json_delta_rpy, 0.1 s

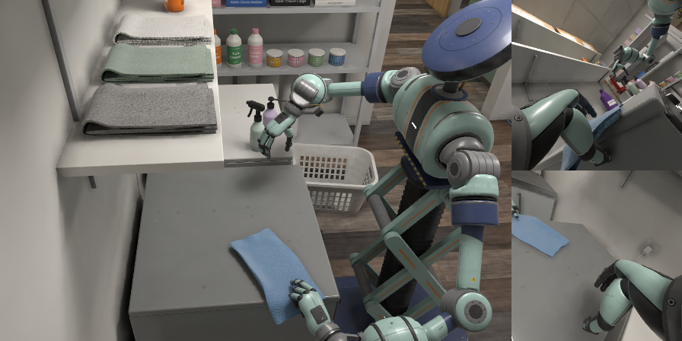R 502 -134 149, 0 0 -100, 92 40 0, 60, tips 15 9 124, 21 85 125, 4 84 125, -13 85 122. L 504 339 -2, 33 -72 -61, -25 55 -80, 44, tips 15 -6 124, 15 -88 126, 6 -44 74, -10 -40 66. Camera 721 1072 1036, -9 -78 -62, -99 10 2

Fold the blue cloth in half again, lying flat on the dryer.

{"left": {"position": {"x": -0.7, "y": 0.8, "z": 2.0}, "grip": 0.44, "thumb": {"thumb_x": -0.1, "thumb_y": -1.5, "thumb_z": -0.4}, "index": {"index_x": 0.1, "index_y": 2.0, "index_z": 0.0}}}
